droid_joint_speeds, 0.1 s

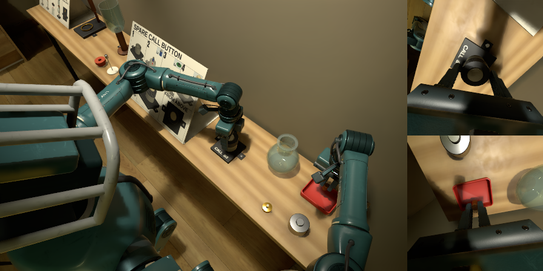R joints 90 35 -87 65 -91 92 -153, 584 -257 76, 0 0 -100, -6 100 0, 13. L joints 90 22 -91 85 90 -89 -5, 499 68 58, 0 0 -100, 93 37 0, 67. Torso joints 259. Base. Camera 130 -321 817, 33 49 -81, 76 -64 -8

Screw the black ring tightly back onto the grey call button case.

[0.00, 0.00, 0.00, -0.01, 0.00, 0.00, 0.00, 0.93, -0.01, -0.02, 0.03, -0.05, 0.00, -0.02, 2.05, 0.39, 0.000, 0.000, 0.000, 0.00]
